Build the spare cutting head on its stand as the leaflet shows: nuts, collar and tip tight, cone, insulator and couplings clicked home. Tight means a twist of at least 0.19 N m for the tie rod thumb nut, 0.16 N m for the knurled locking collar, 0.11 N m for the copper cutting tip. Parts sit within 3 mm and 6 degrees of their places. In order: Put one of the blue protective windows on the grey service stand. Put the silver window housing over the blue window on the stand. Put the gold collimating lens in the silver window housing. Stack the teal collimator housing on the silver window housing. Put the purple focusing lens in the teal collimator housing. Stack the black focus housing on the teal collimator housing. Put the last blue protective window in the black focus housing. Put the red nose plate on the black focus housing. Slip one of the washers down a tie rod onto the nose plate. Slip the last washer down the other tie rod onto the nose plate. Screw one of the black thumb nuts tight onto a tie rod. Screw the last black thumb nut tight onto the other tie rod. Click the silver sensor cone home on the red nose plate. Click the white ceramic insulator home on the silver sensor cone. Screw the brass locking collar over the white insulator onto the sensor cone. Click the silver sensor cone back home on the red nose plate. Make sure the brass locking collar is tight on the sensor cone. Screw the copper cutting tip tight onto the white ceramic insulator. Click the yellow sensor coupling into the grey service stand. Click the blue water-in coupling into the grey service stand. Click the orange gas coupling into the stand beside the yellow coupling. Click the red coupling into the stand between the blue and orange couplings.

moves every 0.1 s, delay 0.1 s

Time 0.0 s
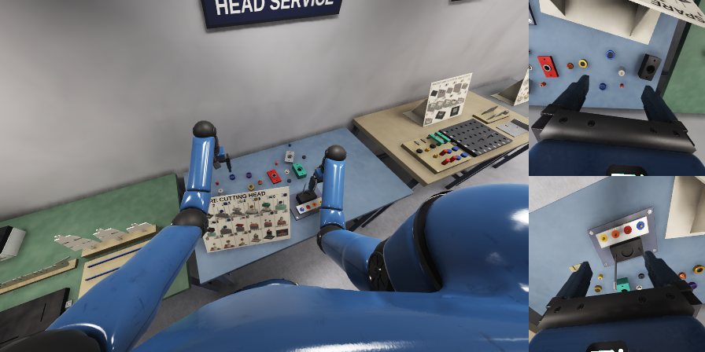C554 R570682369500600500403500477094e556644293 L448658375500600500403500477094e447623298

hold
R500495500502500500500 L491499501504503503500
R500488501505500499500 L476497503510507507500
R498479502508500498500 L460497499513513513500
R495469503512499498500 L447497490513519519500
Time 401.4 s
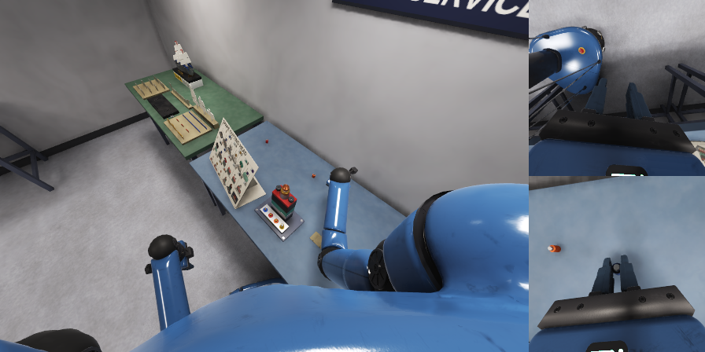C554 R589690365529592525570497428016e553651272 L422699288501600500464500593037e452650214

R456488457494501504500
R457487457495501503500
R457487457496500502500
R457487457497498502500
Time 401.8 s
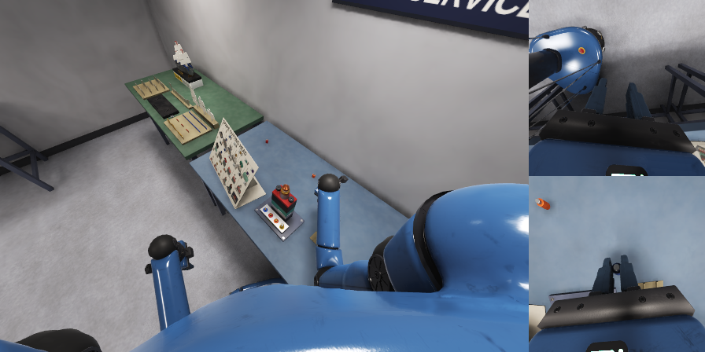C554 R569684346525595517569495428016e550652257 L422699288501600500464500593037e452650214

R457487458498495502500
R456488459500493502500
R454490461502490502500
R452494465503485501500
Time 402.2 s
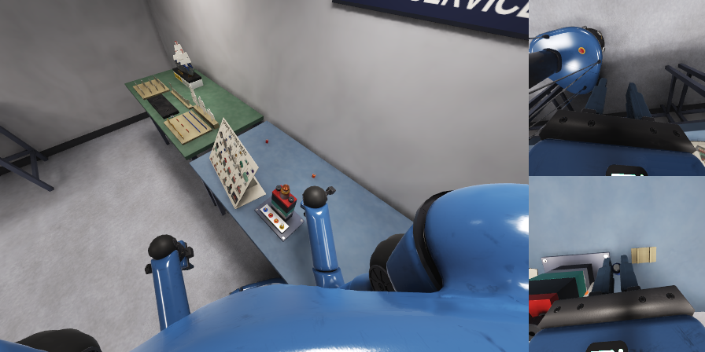C554 R547678325521596520577497436016e554651241 L422699288501600500464500593037e452650214

R449503475504482499500
R448513487505481498500
R450523504508485494500
R454528520512490492500
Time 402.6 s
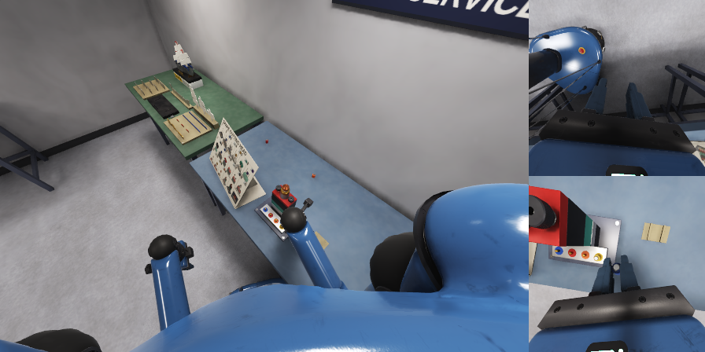C553 R528681319519593531589497455016e563650241 L422699288501600501464500593037e452650215

R460525533516497492500
R468518540519503492500
R476512538518505494500
R483508532516505497500
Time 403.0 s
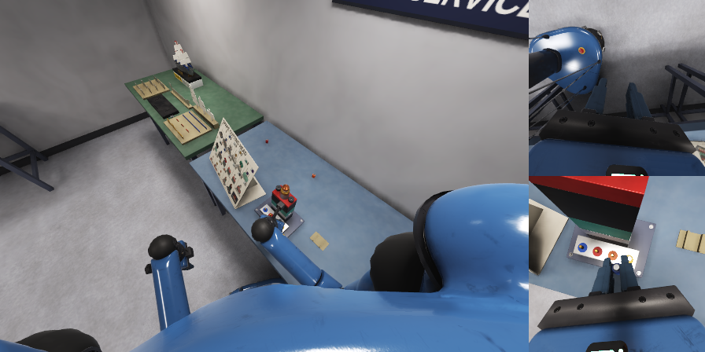C554 R512690333530580552589495456016e555652252 L422699288501600500464500593037e452650214

R490507522512503499500
R494508512507501500500
R497506506
R499503502501500500500
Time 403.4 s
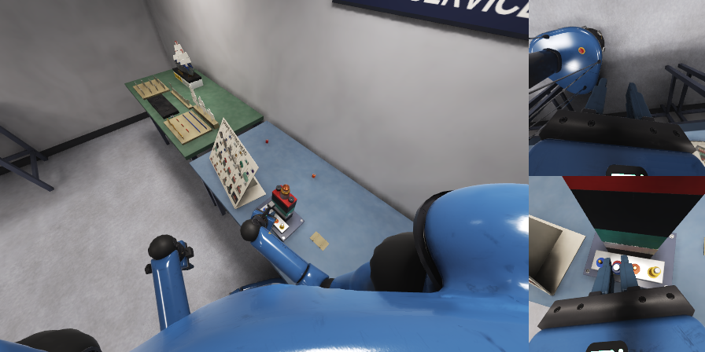C554 R508694341534571562587500451016e551652255 L422699288501600501464500593037e452650214

hold
R500500500
hold
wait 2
R496501509
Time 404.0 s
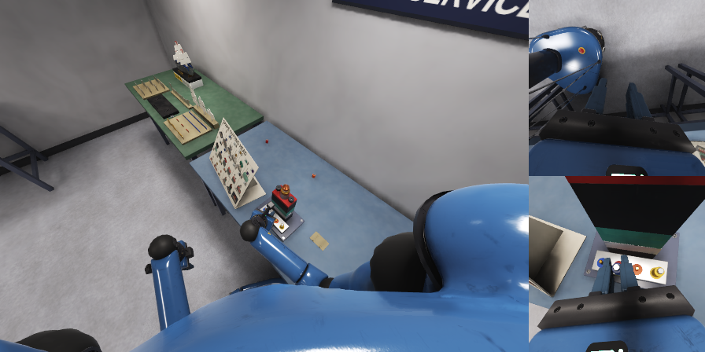C554 R508694341534571562587500451016e551652255 L422699288501600501464500593037e452650214

R492502518
R490504521
R491507521501500500500
R493507516
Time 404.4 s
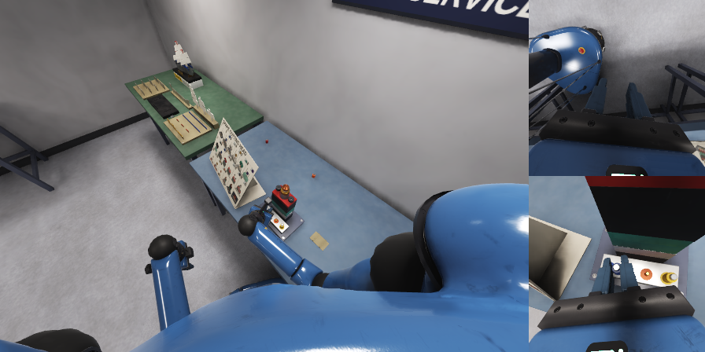C554 R505696349535570562587500451016e545652261 L422699288501600501464500593037e452650214

R496505509
R498503504
R499502501
R500503499
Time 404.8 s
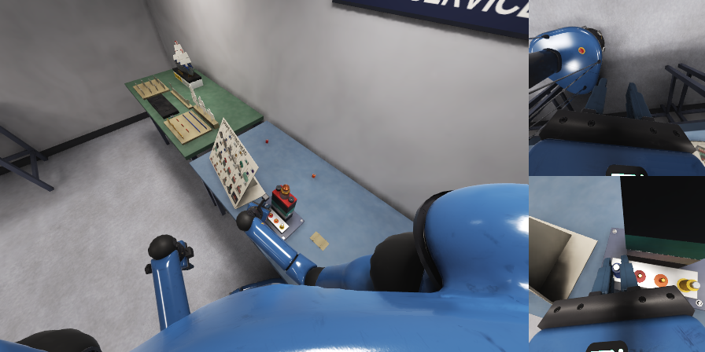C554 R503698353534570563587501451016e543652263 L422699288501600501464500593037e452650214

R500504499
R500504500
R500504500
hold
